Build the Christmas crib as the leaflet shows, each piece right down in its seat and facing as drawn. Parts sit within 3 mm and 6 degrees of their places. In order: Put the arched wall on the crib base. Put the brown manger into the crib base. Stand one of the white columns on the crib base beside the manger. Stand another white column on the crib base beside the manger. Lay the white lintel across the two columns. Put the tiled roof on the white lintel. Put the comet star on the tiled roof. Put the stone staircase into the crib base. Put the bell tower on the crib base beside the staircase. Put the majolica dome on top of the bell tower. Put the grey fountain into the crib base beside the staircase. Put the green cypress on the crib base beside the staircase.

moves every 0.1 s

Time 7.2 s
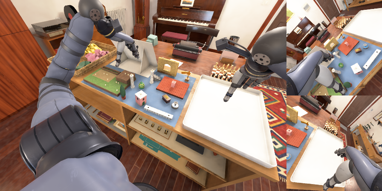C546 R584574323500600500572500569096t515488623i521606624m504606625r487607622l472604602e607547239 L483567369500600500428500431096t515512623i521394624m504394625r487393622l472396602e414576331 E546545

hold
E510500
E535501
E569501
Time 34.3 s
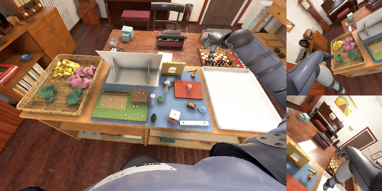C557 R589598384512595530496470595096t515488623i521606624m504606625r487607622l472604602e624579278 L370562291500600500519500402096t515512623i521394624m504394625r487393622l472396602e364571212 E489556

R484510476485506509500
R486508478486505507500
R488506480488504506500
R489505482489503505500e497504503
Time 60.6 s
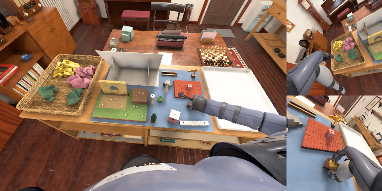C557 R583668338503600504557495582030t515523625i523568626m506569625r490540566l478539560e624589267 L370562291500600500519500402096t515512623i521394624m504394625r487393622l472396602e364570212 E489556

Rt500504500i500493500m500495500
Rt500499500i500498500m500495500
Rt501505499i500496499m500498499
Rt501513497i499494498m500497498r500500498l500500498
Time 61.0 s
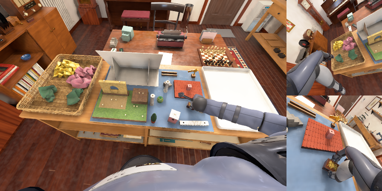C557 R583668338503600504557495582028t515522625i524564626m507565626r490540566l478539560e624589267 L370562291500600500519500402096t515512623i521394624m504394625r487393622l472396602e364570212 E489556

Rt502520495i499492497m499495497r500500497l501500497
Rt502520495i499491497m499493497r500500497
Ri499490497m499492497r500500497l501501497
Rr500500497
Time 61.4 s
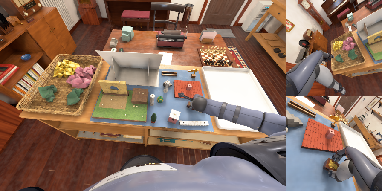C557 R583668338503600504557495582025t515525624i524564626m506566625r490540562l479540556e624589267 L370562291500600500519500402096t515512623i521394624m504394625r487393622l472396602e364570212 E489556

Rr500500497l500500498
Rr500500497l500500498
hold
R500497500r500501497l500501498
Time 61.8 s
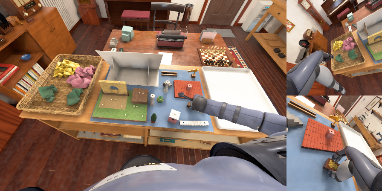C557 R583668338503600504557495582025t515525624i524564626m506566625r490540559l479540553e624589267 L370562291500600500519500402096t515512623i521394624m504394625r487393622l472396602e364570212 E489556

R500484500
R499469500
R496462500m500493498r500501499l500501499
R494462501500499500500
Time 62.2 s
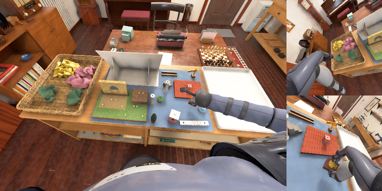C557 R582655338503600504557495582025t515525624i524564626m506566625r490541557l478542552e627584267 L370562291500600500519500402096t515512623i521394624m504394625r487393622l472396602e364570212 E489556

R491463501500497500500
R489464501500496500500i498489497r500501499l500500499
R487464501500497500500e502488507
R488467501500497500500
